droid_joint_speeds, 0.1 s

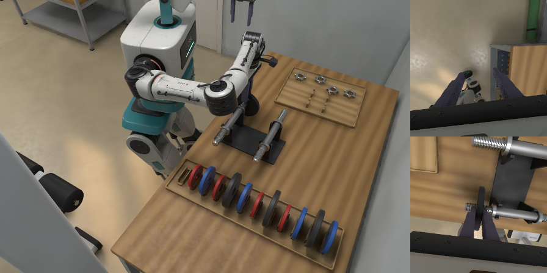R joints 103 20 -91 106 102 -90 102, 385 -31 120, 0 0 -100, -28 -96 0, 15. L joints 108 103 -83 119 -81 113 -82, 270 481 158, 0 0 -100, 98 -17 0, 75. Torso joints 334. Base. Camera 470 -989 988, -17 63 -76, 97 25 -1

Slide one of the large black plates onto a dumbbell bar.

[0.00, 0.11, 0.01, 0.13, 0.00, 0.00, 0.02, 1.00, 0.00, 0.00, 0.00, 0.01, 0.00, 0.01, 0.01, 0.42, 0.000, 0.000, 0.000, 0.00]
